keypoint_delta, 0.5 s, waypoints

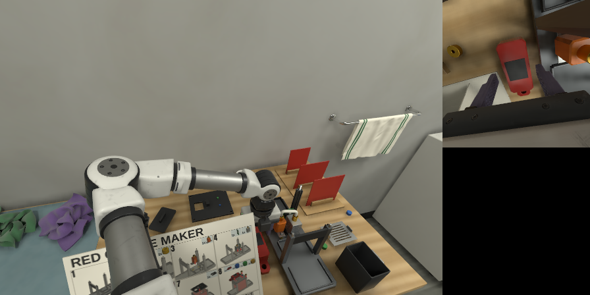R 119 607 379, 0 100 0, 98 0 20, 68. Base. Camera 679, 0 57 82, 100 0 0

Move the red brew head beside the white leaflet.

R500541501500499500500499500
